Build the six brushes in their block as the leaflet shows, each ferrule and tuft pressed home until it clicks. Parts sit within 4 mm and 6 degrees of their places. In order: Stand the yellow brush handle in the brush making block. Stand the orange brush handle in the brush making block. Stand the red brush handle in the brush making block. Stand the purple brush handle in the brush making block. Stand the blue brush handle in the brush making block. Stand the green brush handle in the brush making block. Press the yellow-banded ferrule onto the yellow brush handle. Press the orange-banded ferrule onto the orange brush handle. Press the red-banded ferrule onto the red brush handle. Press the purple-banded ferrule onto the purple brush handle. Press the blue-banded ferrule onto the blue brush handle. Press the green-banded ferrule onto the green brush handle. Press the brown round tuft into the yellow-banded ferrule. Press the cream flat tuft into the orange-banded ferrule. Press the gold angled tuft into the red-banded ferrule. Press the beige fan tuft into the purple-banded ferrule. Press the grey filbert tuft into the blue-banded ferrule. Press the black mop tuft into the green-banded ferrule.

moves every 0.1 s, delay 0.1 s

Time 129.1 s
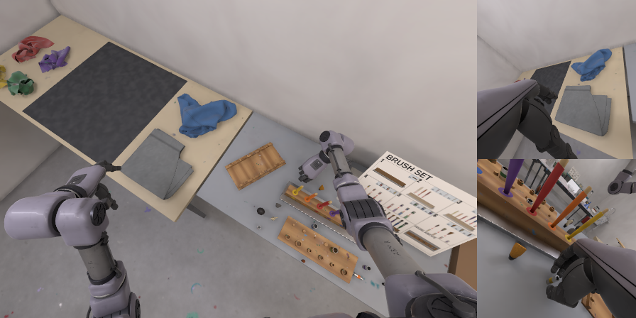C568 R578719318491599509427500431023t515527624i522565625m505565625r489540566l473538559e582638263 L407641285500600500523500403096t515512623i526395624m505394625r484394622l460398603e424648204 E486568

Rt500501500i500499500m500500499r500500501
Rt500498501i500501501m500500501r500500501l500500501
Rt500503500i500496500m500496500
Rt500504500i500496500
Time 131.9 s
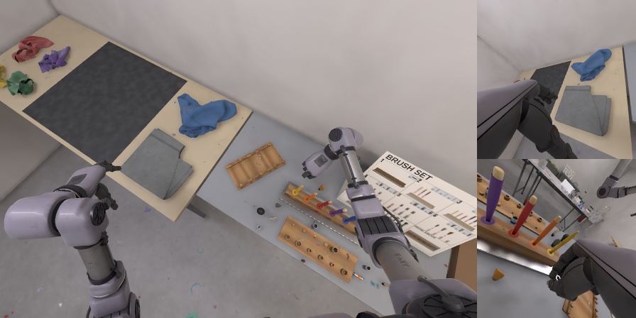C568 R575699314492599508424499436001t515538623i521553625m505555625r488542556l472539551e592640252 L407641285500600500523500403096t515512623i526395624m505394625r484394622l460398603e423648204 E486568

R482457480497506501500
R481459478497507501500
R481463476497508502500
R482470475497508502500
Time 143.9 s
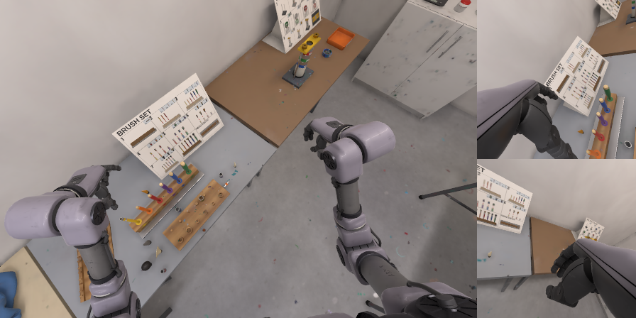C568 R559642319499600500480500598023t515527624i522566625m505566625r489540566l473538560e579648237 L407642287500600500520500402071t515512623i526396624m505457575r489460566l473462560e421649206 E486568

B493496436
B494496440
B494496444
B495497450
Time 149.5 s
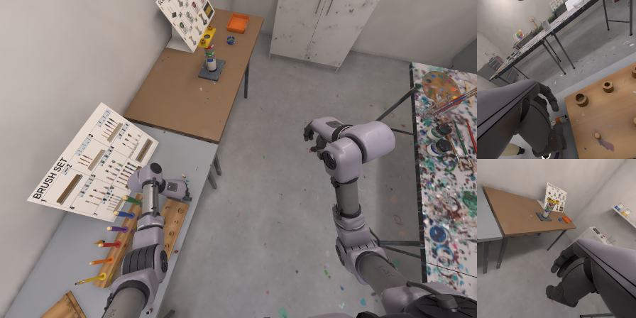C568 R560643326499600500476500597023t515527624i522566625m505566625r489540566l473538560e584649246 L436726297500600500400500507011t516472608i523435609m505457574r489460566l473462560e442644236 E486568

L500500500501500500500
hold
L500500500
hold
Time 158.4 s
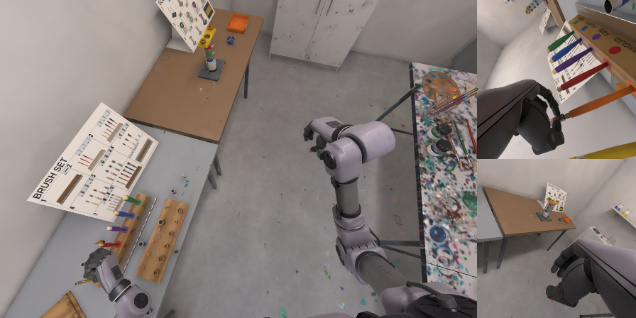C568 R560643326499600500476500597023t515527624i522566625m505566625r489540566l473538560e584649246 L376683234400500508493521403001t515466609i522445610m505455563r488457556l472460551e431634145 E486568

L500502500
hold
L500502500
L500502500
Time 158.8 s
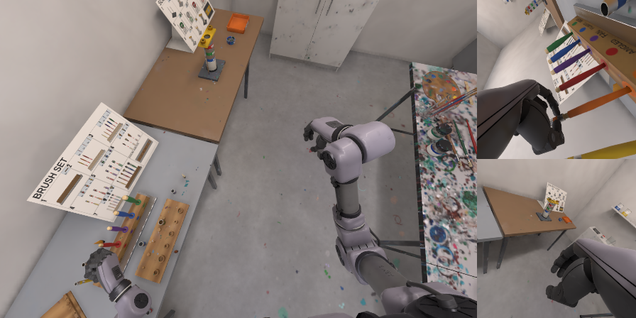C568 R560643326499600500476500597023t515527624i522566625m505566625r489540566l473538560e584649246 L376683234400500508493521402001t515466609i522445610m505455563r488457556l472460551e431634146 E486568

L500503500
L500504500
L500504500
L500504500
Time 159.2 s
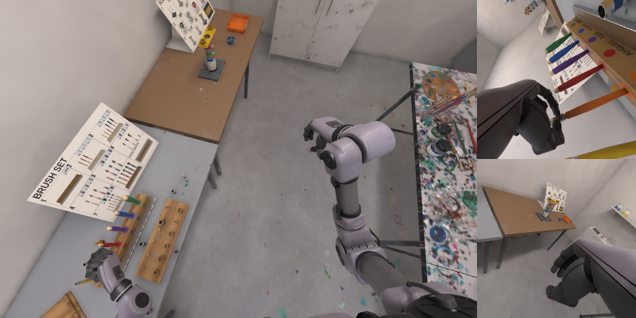C568 R560643326499600500476500597023t515527624i522566625m505566625r489540566l473538560e584649246 L376685233400500508493521402001t515466609i522445610m505455563r488457556l472460551e431634146 E486568

L500504500
L500505500
L500504500
L500499500
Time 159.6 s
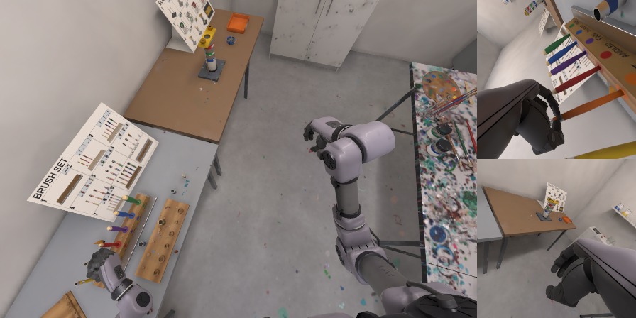C568 R560643326499600500476500597023t515527624i522566625m505566625r489540566l473538560e584649246 L376686234400500508492521402001t515466609i522444610m505455563r488457556l472460551e432635147 E486568

hold
hold
L500500500
hold
hold
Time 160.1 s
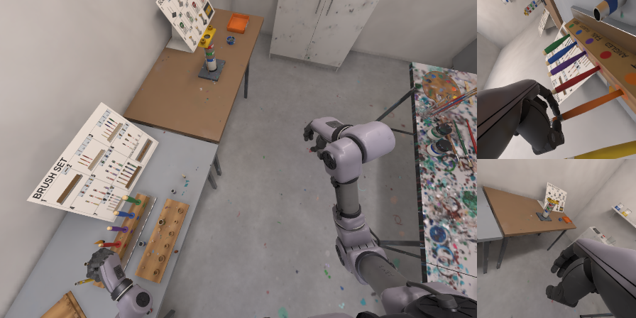C568 R560643326499600500476500597023t515527624i522566625m505566625r489540566l473538560e584649246 L376686233400500508493520402001t515466609i522445610m505455563r488457556l472460551e431635147 E486568

Lt502495498i499506497
Lt501499499i500501499
Lt500501500i500499500
hold
Lt500502500i500498500
hold
Lt500504500i500495500m500501504r500502504l500501503
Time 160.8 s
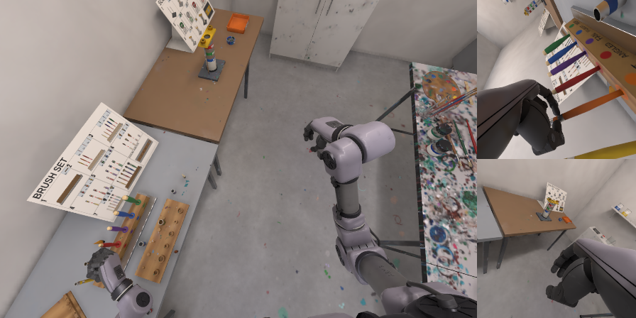C568 R560643326499600500476500597023t515527624i522566625m505566625r489540566l473538560e584649246 L376686233400500508493521402003t515467609i522443610m505455563r488457556l472460551e432635147 E486568

Lt500504500i500494500m500502507r500503506l501502505
Lt500502500m500502508r500502508l501502506
Lm500500506l500501505
Lm500500504r500500504l500501503
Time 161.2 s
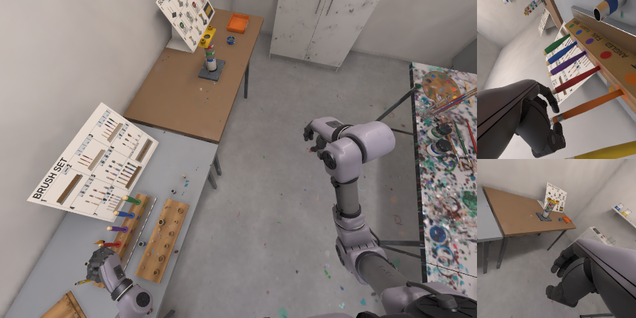C568 R560643326499600500476500597023t515527624i522566625m505566625r489540566l473538560e584649246 L376686233400500508493521402008t515471609i522438610m505457570r489460561l473462556e432635147 E486568

Ll500500502
L503500500
L512500499m500500501r500500501l500500501
L525499497
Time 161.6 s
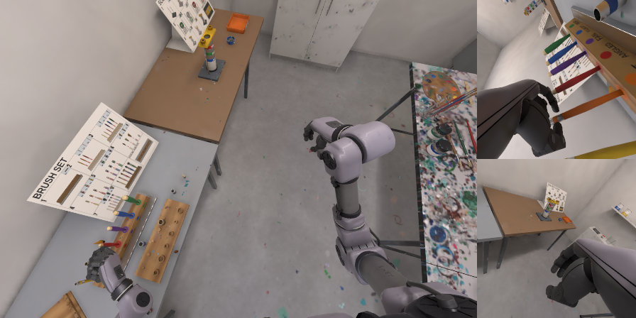C568 R560643326499600500476500597023t515527624i522566625m505566625r489540566l473538560e584649246 L376686233400500508493521402009t515470609i522437610m505457573r489460565l473462559e432635147 E486568

L539496494
L548493490
L553489487
L553486486
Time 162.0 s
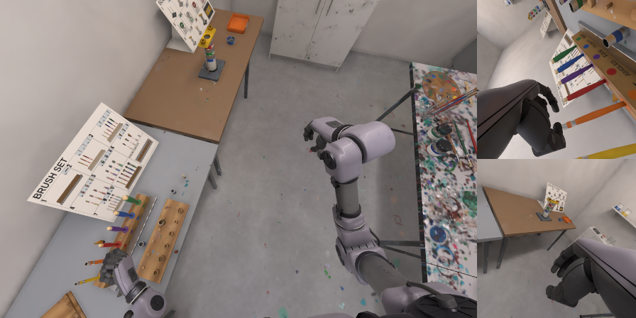C568 R560643326499600500476500597023t515527624i522566625m505566625r489540566l473538560e584649246 L391684231400500507493521402009t515470609i522437610m505457574r489460566l473462560e443635143 E486568

L547486488
L539489490
L528494493
L518497495
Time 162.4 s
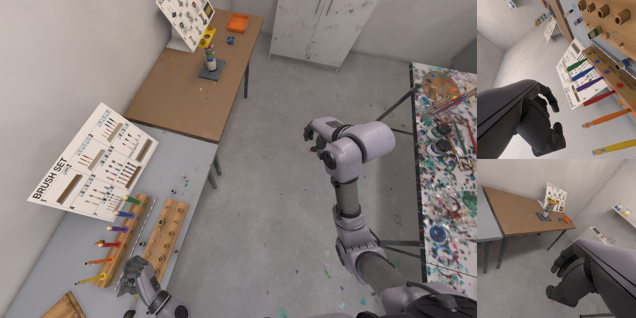C568 R560643326499600500476500597023t515527624i522566625m505566625r489540566l473538560e584649246 L411679226400501507493520402009t515470609i522437610m505457574r489460566l473462560e460630137 E486568

L508499498
hold
L500500500
hold
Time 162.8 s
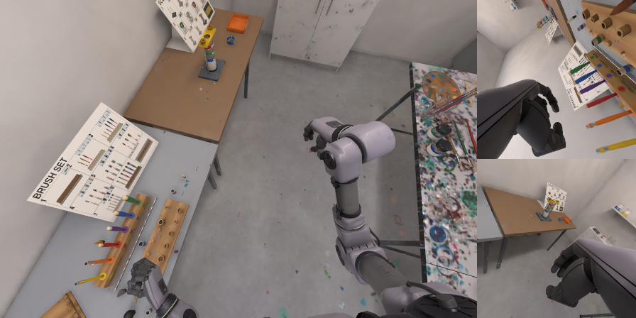C568 R560643326499600500476500597023t515527624i522566625m505566625r489540566l473538560e584649246 L415678225400500507493521402009t515470609i522437610m505457574r489460566l473462560e465629136 E486568

Li500500501
Lt500504505i500494508m500500507
Lt500517514i502479515m500495525
Lt500531515i503465513m500470544
Lt500533509i503469506m500448541
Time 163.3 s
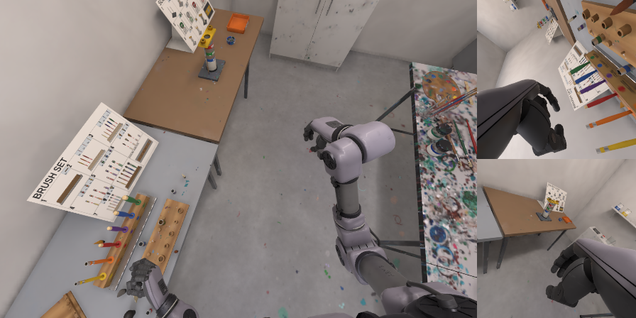C568 R560643326499600500476500597023t515527624i522566625m505566625r489540566l473538560e584649246 L415678225400500508493521402018t515476615i523429619m505457584r489460566l473462560e465629136 E486568

Lt500526501i502479499m500448524
Lm500464506
Lm500483501
hold
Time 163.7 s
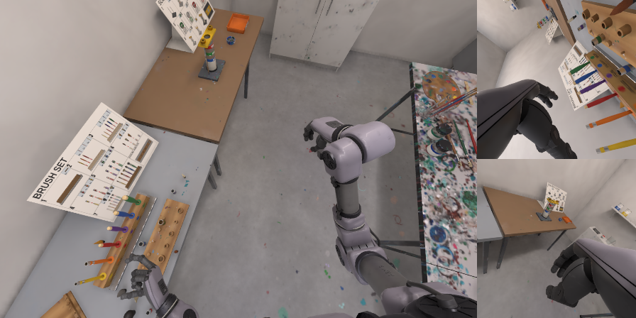C568 R560643326499600500476500597023t515527624i522566625m505566625r489540566l473538560e584649246 L415678225400500508493521402096t515511623i526395624m505401625r489460566l473462560e465629136 E486568

hold
B497496508
B491488523
B485478542
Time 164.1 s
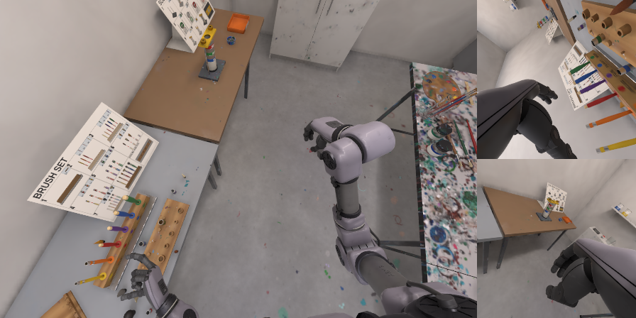C568 R560643326499600500475500597023t515527624i522566625m505566625r489540566l473538560e584649246 L415678225400500507493521402096t515512623i526395624m505394626r489460566l473462560e465629135 E486568

B480470556
B478466563
B478466563
B481471555
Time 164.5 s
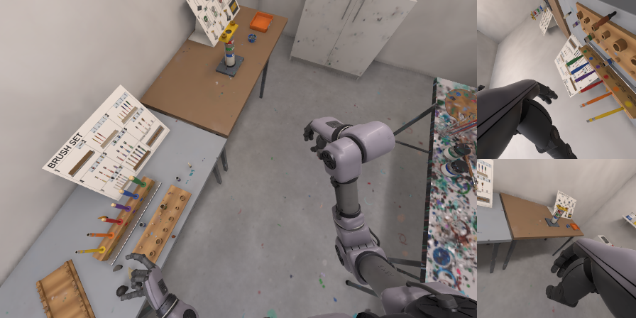C568 R556637324500600500475500597023t515527624i522566625m505566625r489540566l473538560e580643244 L412672221400500507494521402096t515512623i526395624m505394626r489460566l473462560e462623133 E486568

B486480539
B493489521
hold
hold
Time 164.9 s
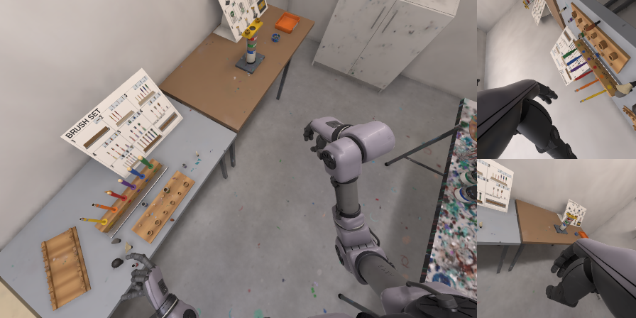C568 R559642322500600500476500597023t515527624i522566625m505566625r489540566l473538560e581649242 L414678221400500508492521402096t515512623i526395624m505394626r489460566l473462560e462628132 E486568

hold
hold
hold
hold
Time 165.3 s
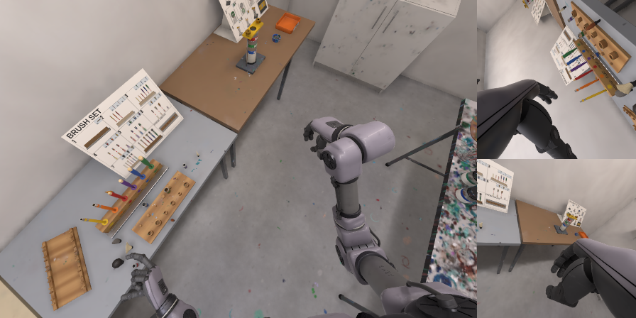C568 R560642321499600500479500598023t515527624i522566625m505566625r489540566l473538560e581648240 L412677225401500511489521403096t515512623i526395624m505394626r489460566l473462560e459628134 E486568

L498503500501498494500t500498501i499507502m500502500
L496508500503496487500t500495501i499510501m500506499
L495512500504495483500t500491502i499512501m500509500
L494514501504494482500t500489501i499511500m500510500
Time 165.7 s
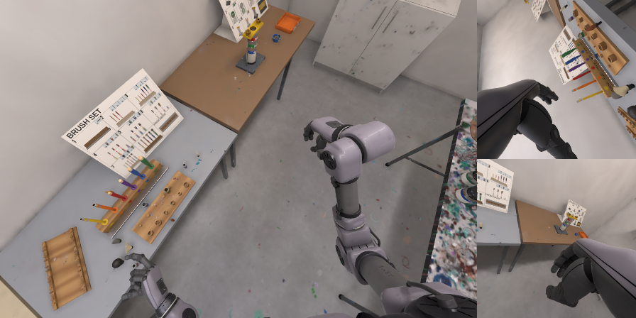C568 R560642321499600500479500598023t515527624i522566625m505566625r489540566l473538560e581648240 L411679225401509508494523403096t515511623i525401626m505396625r489460566l473462560e460628134 E486568

L493515501504494482500t500489500i499510500m500510500
L492516501505494481500t500492500i499511500m500511500
L491516500505494481500i499511500m500511500
L491516500504494481500t500498498i499511500m500511500
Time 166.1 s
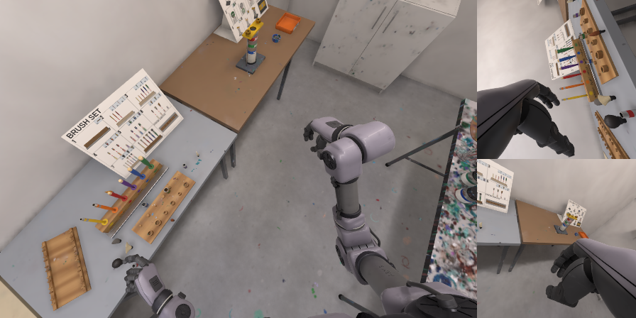C567 R560642321499600500479500598023t515527624i522566625m505566625r489540566l473538560e581648240 L409687225406534501509528404070t515497626i524415626m505409625r489460566l473462560e461629135 E486568

L491516501504494481500t500495499i499511500m500511500
L491515501505494482500t500492500m500511500
L490514502505494482500t500490500i499506500m500511500
L490514502504494482500t500489500i500504500m500505500
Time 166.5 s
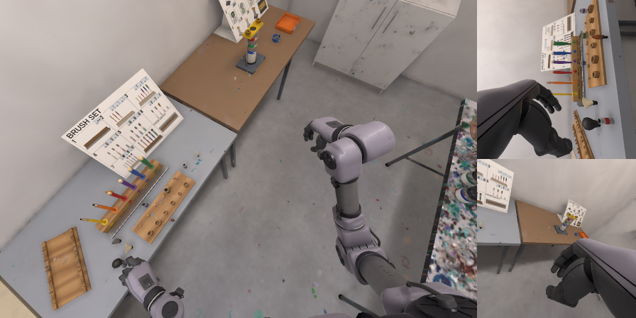C568 R560642321499600500479500598023t515527624i522566625m505566625r489540566l473538560e581648240 L405694225419559496525529408051t515492624i523428626m505423625r489460566l473462560e459630136 E486568

L491515502504494481500t500489500m500505500
L491514501504494481500t500489500
L491513500504494482500t500498499i500503499m500504499l500500499
L490513501504494482500t500501500i500500499m500501500l500501500
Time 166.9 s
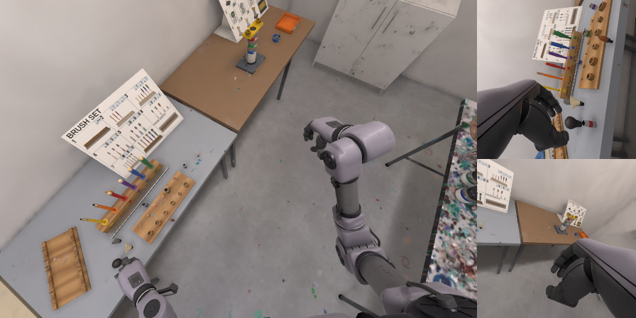C567 R560642321499600500479500598023t515527624i522566625m505566625r489540566l473538560e581648240 L402701226438579494540525412032t515479624i522432626m505431625r489460566l473462560e454631137 E486568

L491512501504494482500t500499500l500500501
L491511502504494481500t500498500i500500501l500500501
L491511502504493481500t500493499i500503500m500503499r500500499l500499499
L490511502504493481500t500498500i500500501m500501500r500499500l500500499
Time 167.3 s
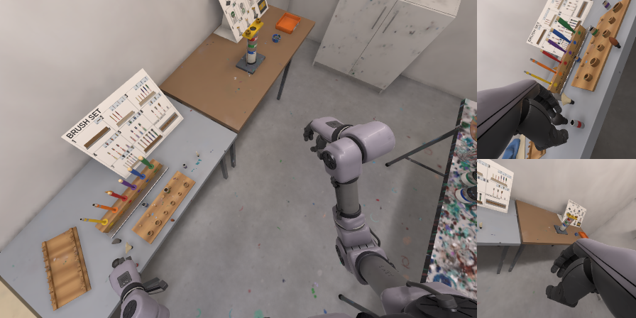C568 R560642321499600500479500598023t515527624i522566625m505566625r489540566l473538560e581648240 L399707226462592495553517417030t515477624i522432625m505432625r489460566l473463560e447632138 E486568

L491509502505494482500t500498500i500500499m500501500r500499500
L492508501505494482500i500498500m500498500r500500501
L494507500503495485500m500499500
L496506500502496488500
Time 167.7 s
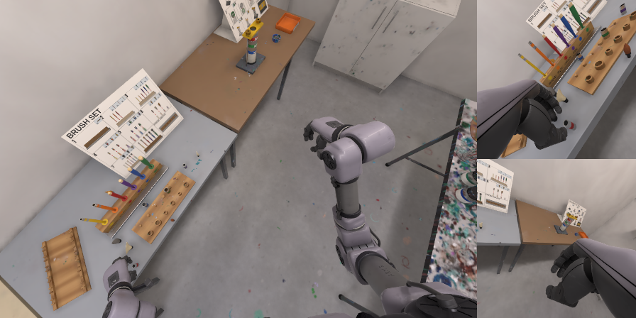C568 R560642321499600500479500598023t515527624i522566625m505566625r489540566l473538560e581648240 L396712227489599498564506423026t515474624i522433625m505433625r489459566l473463559e436630138 E486568

L498504501
hold
L501500500500500500500
hold
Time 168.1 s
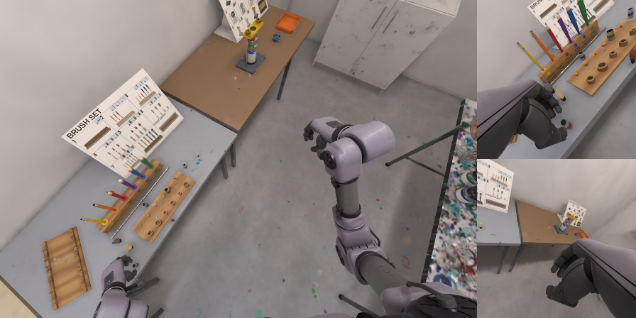C568 R560642321499600500479500598023t515527624i522566625m505566625r489540566l473538560e581648240 L395713228500600500567500425027t515474624i522432625m505432625r489460566l473463559e431629139 E486568

L500501500
L500505500
L501509501
L501512501
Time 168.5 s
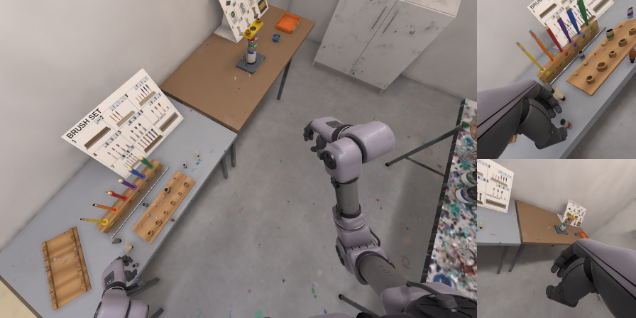C568 R560642321499600500479500598023t515527624i522566625m505566625r489540566l473538560e581648240 L396714228500600500567500425027t515474624i522432625m505432625r489460566l473463559e431630139 E486568

L500513500
L500511500
L500508500
L500504500
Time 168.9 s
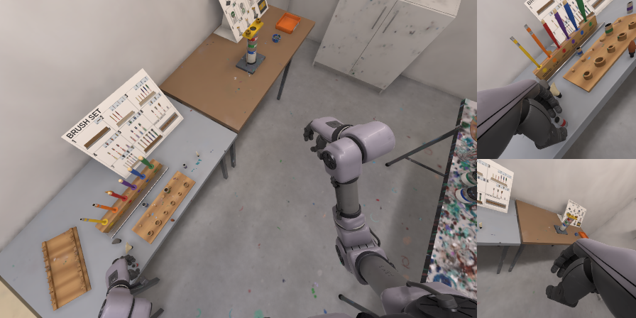C568 R560642321499600500479500598023t515527624i522566625m505566625r489540566l473538560e581648240 L396719228500600500567500425027t515474624i522432625m505432625r489460566l473463559e434632141 E486568

hold
hold
L500500500t500498500i500503500m500503500
Lt500496500i500504500m500505500
Li500504500
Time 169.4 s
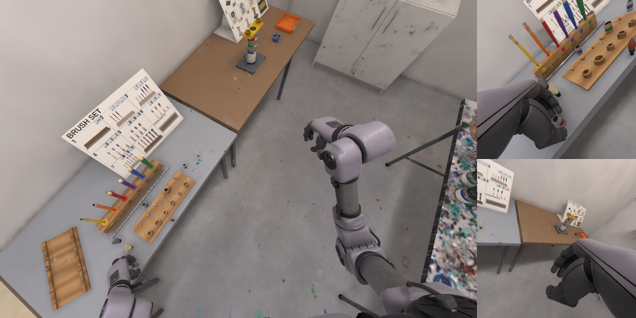C568 R560642321499600500479500598023t515527624i522566625m505566625r489540566l473538560e581648240 L396720228500600500567500425026t515474624i522433625m505433625r489460566l473463559e434633142 E486568

Lt500497500i500504500m500505500
Lt500497500i500504500m500505500
Li500504500m500505500
Lt500497500i500505500m500505500
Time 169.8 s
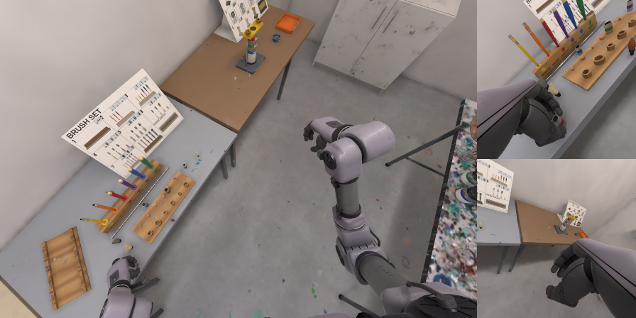C568 R560642321499600500479500598023t515527624i522566625m505566625r489540566l473538560e581648240 L396720228500600500567500425016t515470624i522438625m505439625r489460566l473463559e434633142 E486568

Lt500497500i500505500m500505500
Lt500497500i500505500m500505500
Lt500501500i500505500m500500499
L500496500t500496499i500502499m500502499r500500499
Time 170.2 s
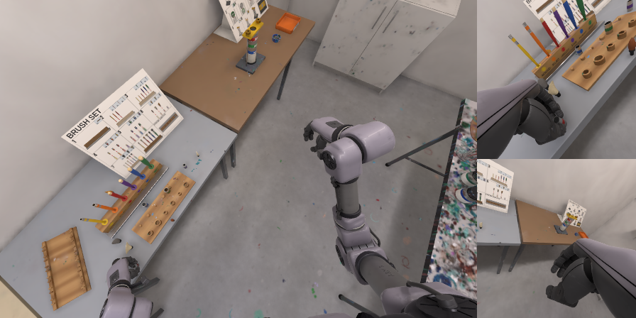C568 R560642321499600500479500598023t515527624i522566625m505566625r489540566l473538560e581648240 L396720228500600500567500425009t515468624i521443626m505444626r489460566l473463559e434633142 E486568

L500490500t501488497i500504498m500505498r500500497l500500498
L500485500t501486496i500504498m500506498
L500485499r500500497l500500497
L501488500i499507498m500507497r500500497
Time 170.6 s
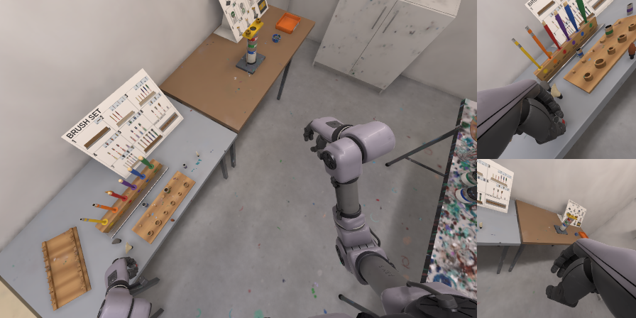C568 R560642321499600500479500598023t515527624i522566625m505566625r489540566l473538560e581648240 L396716228500600500567500425007t515466624i521443625m505445626r489460564l473463558e433631140 E486568

Lt501488497r500500497l500500498
Li499508497r500500497l500500498
hold
Lt501487496r500499497l500499498
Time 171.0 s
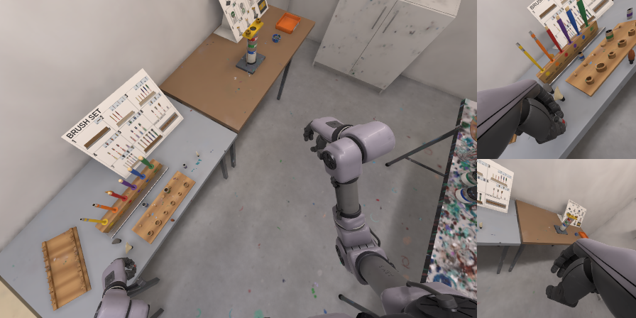C568 R560642321499600500479500598023t515527624i522566625m505566625r489540566l473538560e581648240 L396713228500600500567500425006t515466624i521444626m505445625r489460561l473463555e432630139 E486568

Lt501486495l500499498
Lr500499497l500499498
L499500500t501485495i499508497m500507496r500499498l500499498
hold
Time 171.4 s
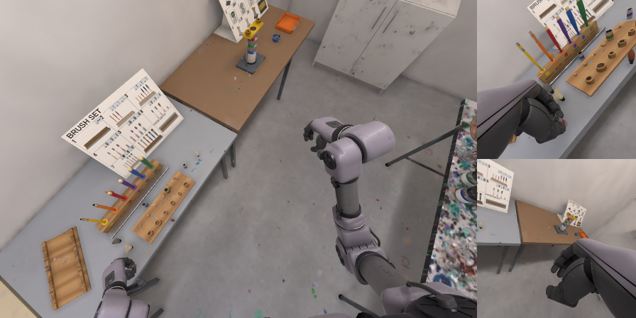C568 R560642321499600500479500598023t515527624i522566625m505566625r489540566l473538560e581648240 L396713228500600500567500425006t515466624i521444625m505445626r488459557l473462553e432630139 E486568

Lr500499499l500499499
Li499509497l500499499
Lt501485495
L499499501t502484494m500508496
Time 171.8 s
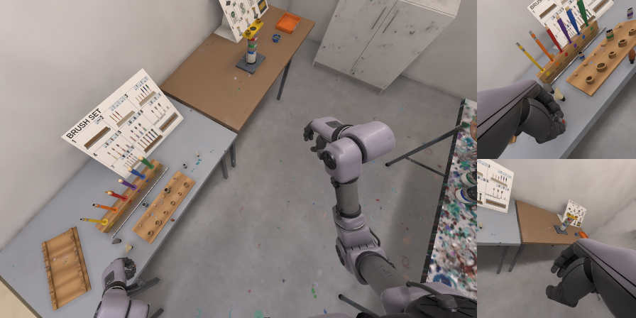C568 R560642321499600500479500598023t515527624i522566625m505566625r489540566l473538560e581648240 L396713228500600500567500425006t515465624i521444625m505445625r488458556l472460551e431630139 E486568

L498493507500501500500
L496486514500503500500i499510496
L492477525500504500500
L489471534500505500500
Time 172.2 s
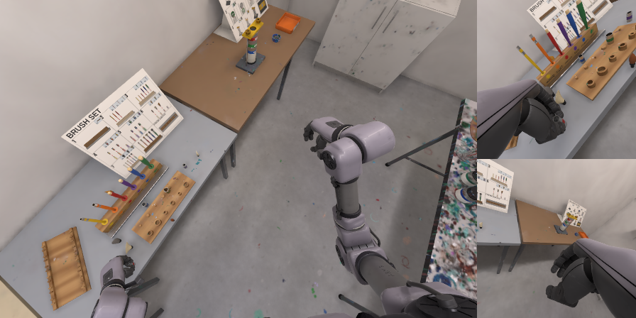C568 R560642321499600500479500598023t515527624i522566625m505566625r489540566l473538560e581648240 L395711231500600500565500424006t515465624i521444626m505445625r488457556l472460551e429630140 E486568

L488467541500505500500
L487466544500505500500
L486467545500505500500
L485468546500505500500
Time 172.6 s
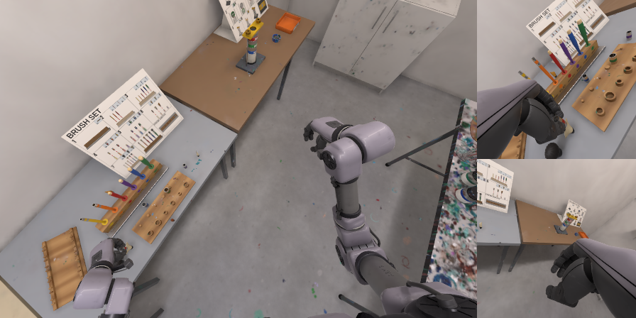C568 R560642321499600500479500598023t515527624i522566625m505566625r489540566l473538560e581648240 L391698247500600500560500420006t515465624i521444625m505446625r488457556l472460551e419632148 E486568

L485469547501505500500
L485472546501505500500
L485473547500505500500
L484475548500505500500
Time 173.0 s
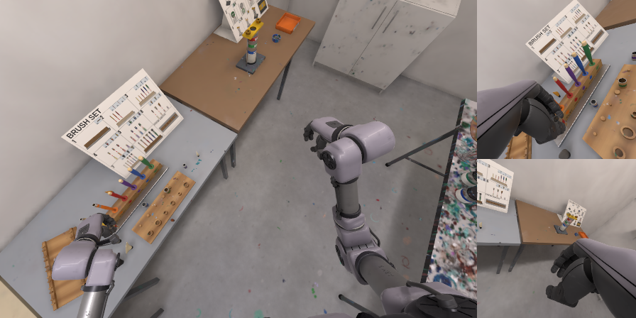C567 R560642321500600500479500598023t515527624i522566625m505566625r489540566l473538560e581649240 L385685266500600501554501416006t515465624i521444625m505446625r488457556l472460551e410637164 E486568

L483479548500505500500
L483483546501505500500
L487490538501504500500
L490497529
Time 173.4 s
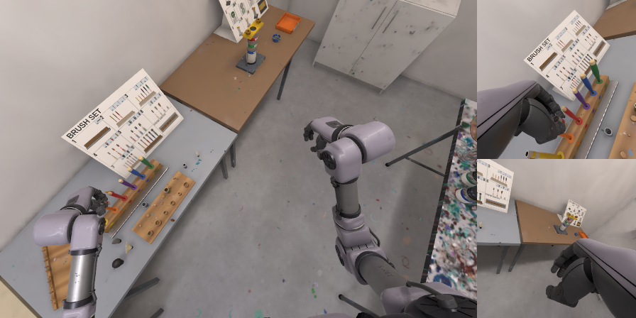C568 R560642321500600500479500598023t515527624i522566625m505566625r489540566l473538560e581649240 L378676286501600501547500412006t515465624i521444625m505446625r488457556l472460551e407641185 E486568

L495505515
L498509505500500501500
L500508500
hold
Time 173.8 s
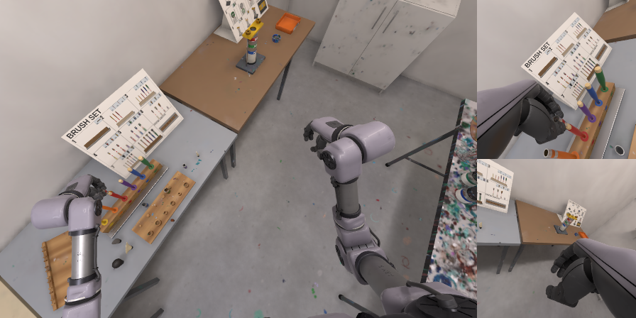C567 R560642321499600500479500598023t515527624i522566625m505566625r489540566l473538560e581649240 L376677294501600501545500411006t515465624i521444625m505446625r488457556l472460551e410643195 E486568

hold
hold
hold
L500502499502500500500
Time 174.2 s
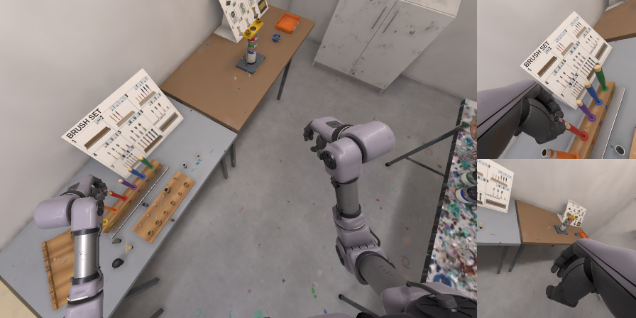C568 R560642321499600500479500598023t515527624i522566625m505566625r489540566l473538560e581648240 L376678294500600501545501411006t515465624i521444625m505446625r488457556l472460551e410644195 E486568

L500503499503500500500
L500504499
L500503500
L500503501
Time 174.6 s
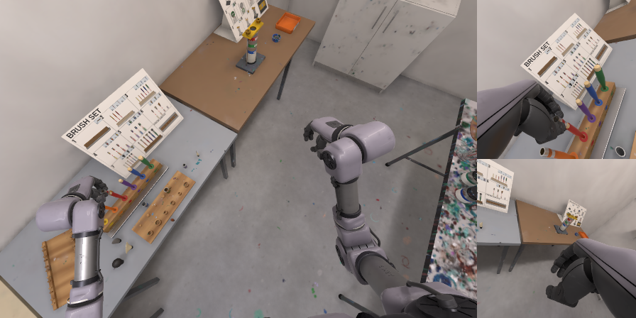C568 R559642322499600500476500597023t515527624i522566625m505566625r489540566l473538560e582649242 L375679290500600504548503412006t515465624i521444625m505446625r488457556l472460551e412644190 E486568

L500504500
L500504500
L500505500
L500505500
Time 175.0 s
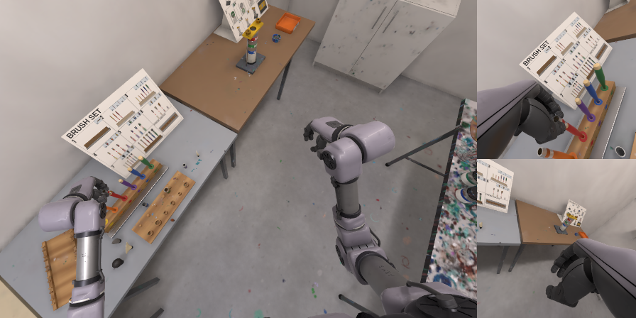C568 R560642321499600500479500598023t515527624i522566625m505566625r489540566l473538560e581648240 L376681294500600504545503411006t515465624i521444625m505446625r488457556l472460551e411644193 E486568

L501505500
L501505500
L500505500
hold
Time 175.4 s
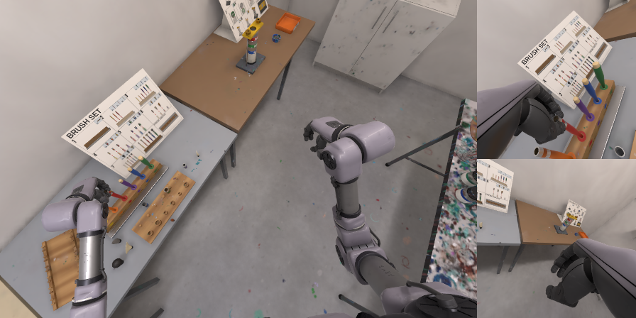C568 R560642321499600500479500598023t515527624i522566625m505566625r489540566l473538560e581648240 L376682294500600504545503411006t515465624i521444625m505446625r488457556l472460551e412644193 E486568

hold
hold
L500500500t501484495i499510496m500507497
hold
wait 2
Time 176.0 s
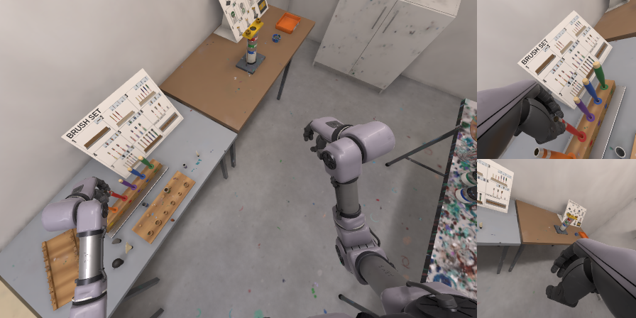C568 R560642321499600500479500598023t515527624i522566625m505566625r489540566l473538560e581648240 L376682294500600504545503411006t515465624i521444625m505446625r488457556l472460551e412644194 E486568

L500500500
hold
hold
hold
